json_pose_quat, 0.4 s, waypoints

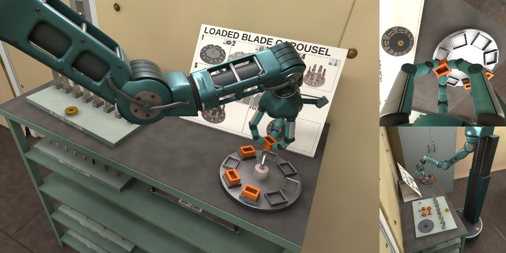R 425 -446 83, 1 -1 -100, -96 28 -2, 25, tips 0 -20 152, 17 10 152, -20 12 152. Base. Camera -165 -396 523, 77 22 -59, 30 -95 4
{"arm": {"position": [0.425, -0.446, 0.083], "rotation": [0.004, -0.598, 0.801, -0.007], "gripper": 0.025, "thumb": [0.000, -0.020, 0.152], "index": [0.017, 0.010, 0.152], "middle": [-0.020, 0.012, 0.152]}, "base": [0.000, 0.000, 0.000]}

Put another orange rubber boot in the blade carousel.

{"arm": {"position": [0.402, -0.490, 0.064], "rotation": [0.000, -0.539, 0.842, -0.002], "gripper": 0.010, "thumb": [0.000, -0.007, 0.146], "index": [0.003, 0.001, 0.144], "middle": [-0.004, 0.002, 0.144]}}
